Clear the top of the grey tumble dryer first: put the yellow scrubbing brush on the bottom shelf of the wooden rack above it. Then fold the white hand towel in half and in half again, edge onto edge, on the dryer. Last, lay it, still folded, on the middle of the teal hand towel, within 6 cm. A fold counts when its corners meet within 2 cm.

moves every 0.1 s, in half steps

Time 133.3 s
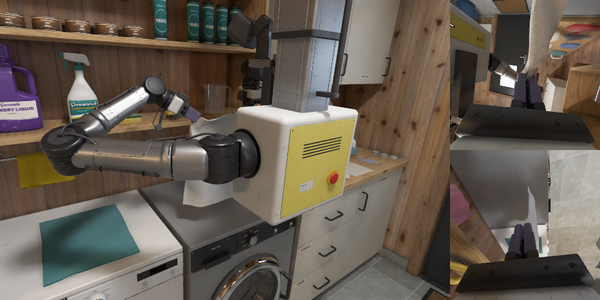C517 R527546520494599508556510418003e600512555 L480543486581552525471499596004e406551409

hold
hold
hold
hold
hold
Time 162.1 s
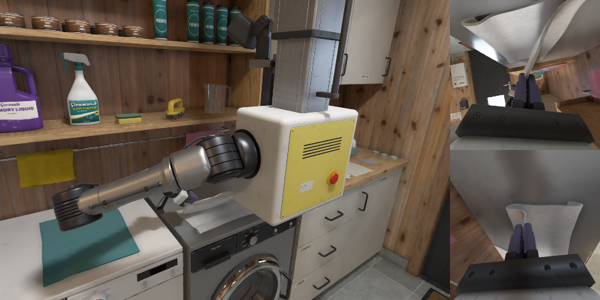C517 R529635530470586542549551429003e600568562 L475630493558563552459468585003e412585398

R511510489 L507508481
R504504500503502499500 L501500492
hold
hold
hold
hold
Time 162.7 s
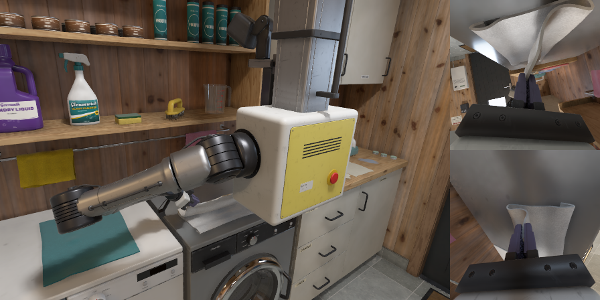C517 R531636528470585543548552430003e600570562 L477632491557564552459466585003e412586396

R492488516499502497500 L489486511497498497500
R482476532496502494500 L479472526495500492500
R469462548492500493500 L467458543492502486500
R460454560488500491500 L460448555490502481500
R456456567488500491500e495444507 L455448562487502478500
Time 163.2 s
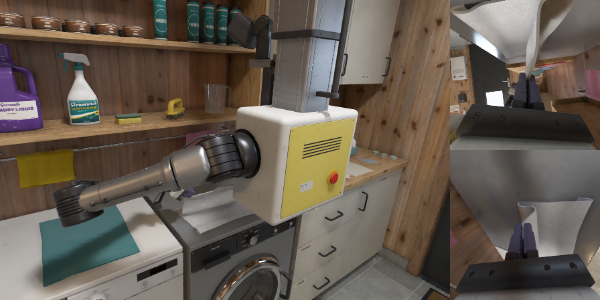C517 R525629536474589537551545427003e600562563 L471624499564560548457476587003e411584402

R453464572486500491500e486452503 L453458568487502478500
R452476576486502491500e480464503 L452472570489502479500
R449486577486502491500e473478503 L452486572489500479500
R450496575486500491500e465488502 L451496573488500481500e508512535
R449502577488500491500e460492500 L450502575490500481500e522514572
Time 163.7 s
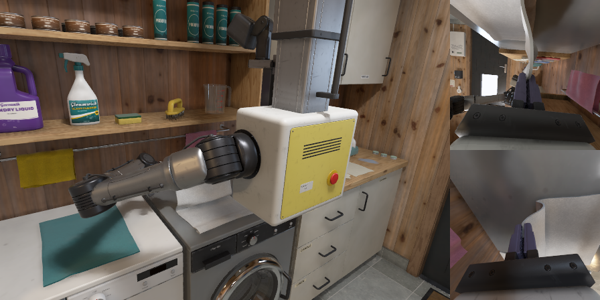C517 R512624555482595526554531422003e594553564 L457618518576550542455494589003e413587418

R449512579493500495500 L450514575490502486500
R449518577496500499500 L453522574495500492500
R451526573 L453528572498498495500
R452528572 L452532570
R454526570 L454532566498498499500
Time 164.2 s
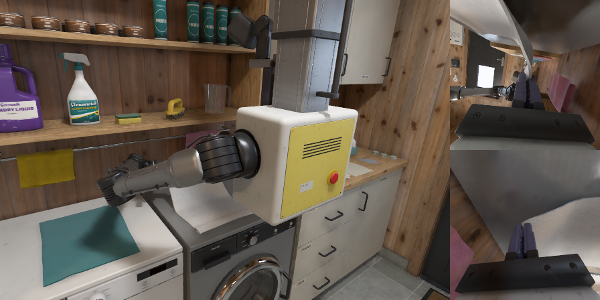C517 R498630575485596522555527421003e582558563 L444624538581544539456502590003e423590441

R460522562 L460528560498500499500
R485506522502500501500 L488510521
R516484476504500501500 L518488475502498505500
R534476444e541470509 L533480442503498508500e446500411
R543476433502500501500 L541476430503500508500
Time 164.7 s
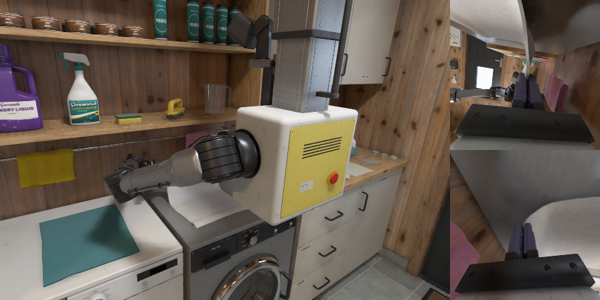C517 R496631578483596524554529421003e581558563 L442625541580545540455500589003e423590442

R545476432503500503500 L547476428505500508500
R548486428507500505500 L550486425510500514500
R549500427512500507500 L549500420512500519500
R549512427514500508500 L549510422513498522500
R546520430514500509500 L548522424513498522500e479486426
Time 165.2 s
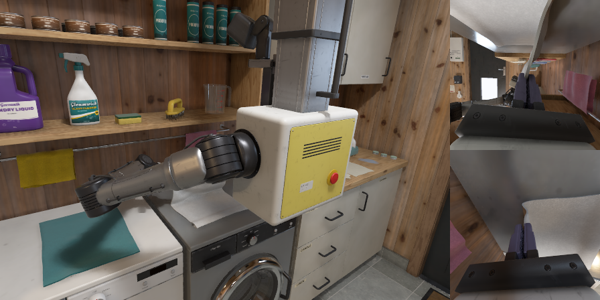C517 R510628557477592532552540425003e594556564 L456622520572553545456485588003e414589419

R544532433514502509500 L546534430513498522500
R540540438514502508500e512540496 L542542435512498519500
R534540449512500507500e504536495 L536544443510498519500
R528536459511500506500 L528540455509498516500
R521530472509500505500 L521532467507498511500
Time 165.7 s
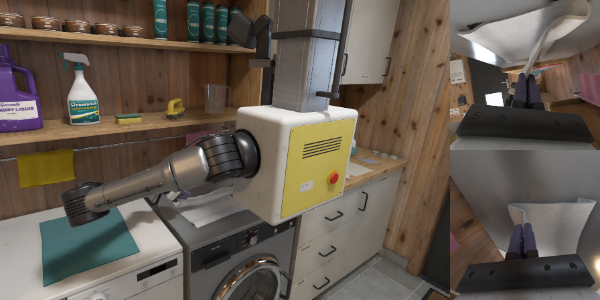C517 R520637542471586542549551429003e598566563 L467632506562560551458470586003e413588405

R513520482 L515522478503498508500
R507510492 L507510488
L500504496501500503500
hold
hold
